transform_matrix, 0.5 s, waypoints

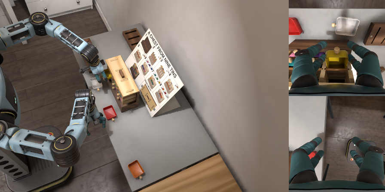R 422 -229 111, 4 -30 -95, -99 -13 0, 69, tips 19 -42 131, 19 42 131, -19 42 131, -19 -42 131. L 556 50 127, 20 -2 -98, 0 100 -2, 45, tips 19 31 131, 19 -30 131, -19 -34 131, -19 34 131. Base. Camera 338 -778 1352, 27 43 -86, 91 -41 8
right matrix: 0.120 -0.992 0.043 0.422 -0.944 -0.128 -0.305 -0.229 0.307 -0.004 -0.952 0.111; gripper: 0.069; thumb: 0.019 -0.042 0.131; index: 0.019 0.042 0.131; middle: -0.019 0.042 0.131; ring: -0.019 -0.042 0.131
left matrix: -0.981 -0.001 0.196 0.556 -0.005 1.000 -0.016 0.050 -0.196 -0.017 -0.981 0.127; gripper: 0.045; thumb: 0.019 0.031 0.131; index: 0.019 -0.030 0.131; middle: -0.019 -0.034 0.131; ring: -0.019 0.034 0.131
base: 0.000 0.000 0.000

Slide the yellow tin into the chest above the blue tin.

right matrix: 0.121 -0.992 0.042 0.422 -0.944 -0.128 -0.305 -0.228 0.308 -0.003 -0.951 0.111; gripper: 0.068; thumb: 0.019 -0.043 0.131
left matrix: -0.979 -0.001 0.202 0.581 -0.003 1.000 -0.009 0.050 -0.202 -0.010 -0.979 0.125; index: 0.019 -0.031 0.131; middle: -0.019 0.008 0.115; ring: -0.019 -0.008 0.115
